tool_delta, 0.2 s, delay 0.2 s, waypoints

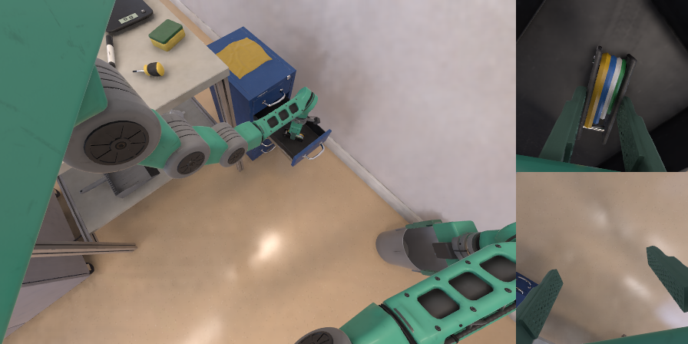R 435 550 -6, 0 100 0, 7 0 -100, 104. L 180 827 522, 0 100 0, -35 1 -94, 36. Base. Camera 846, 0 93 36, 100 0 0

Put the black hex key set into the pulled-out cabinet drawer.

R500500500 L500500506500500499490 B500500500
